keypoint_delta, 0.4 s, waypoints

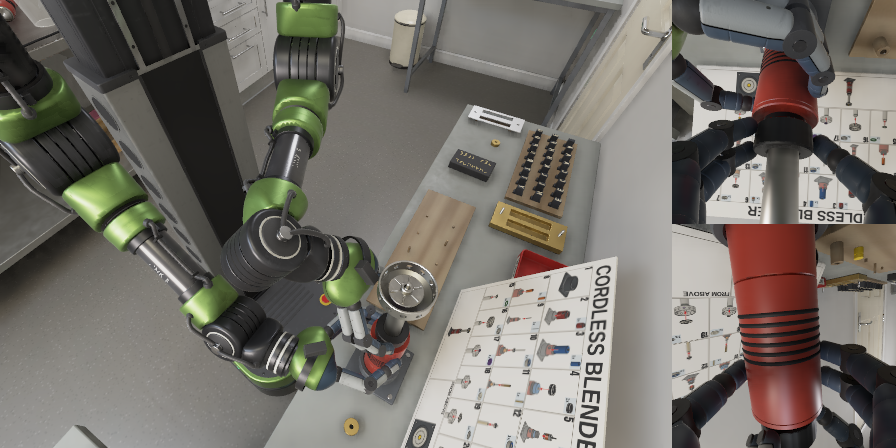R 78 534 174, 96 14 25, -26 0 97, 53, tips 0 -36 145, 12 35 146, -12 34 145. L 80 478 178, 54 77 -35, 55 0 83, 44, tips 0 31 146, 12 -30 147, -12 -29 147. Base. Camera 1434, 0 79 61, 100 0 0

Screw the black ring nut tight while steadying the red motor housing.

R507500481492500558481500520t500517496i500487497m500486497 L506500507484500469495500504t500485496i500513497m500513497 B500500500
